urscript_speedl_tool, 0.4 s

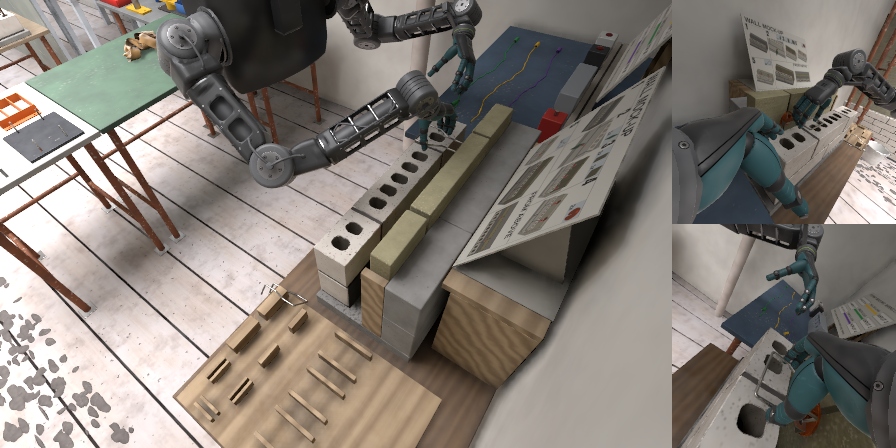R 223 671 833, 10 99 -3, 64 -4 76, 72, tips 15 6 124, 21 94 126, 4 91 126, -12 88 122. L 281 632 1045, -61 70 -37, -44 9 89, 96, tips 15 12 123, 21 -106 124, 4 -106 125, -13 -107 122. Base. Camera 1672, -5 78 63, 100 6 0

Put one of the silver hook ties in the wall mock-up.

speedl(in_tool([0.002, -0.002, 0.025, 0.01, 0.01, 0.00]), a=5) # right
rq_move(102) # right
set_thumb([0.000, 0.000, 0.000]) # right
set_index([0.000, 0.000, 0.000]) # right
set_middle([0.000, 0.000, 0.000]) # right
set_ring([0.000, 0.000, 0.000]) # right
speedl(in_tool([0.000, 0.000, 0.000, 0.00, 0.00, 0.00]), a=5) # left
rq_move(0) # left
set_thumb([0.000, 0.000, 0.000]) # left
set_index([0.000, 0.000, 0.000]) # left
set_middle([0.000, 0.000, 0.000]) # left
set_ring([0.000, 0.000, 0.000]) # left
set_base([0.000, 0.000, 0.000])
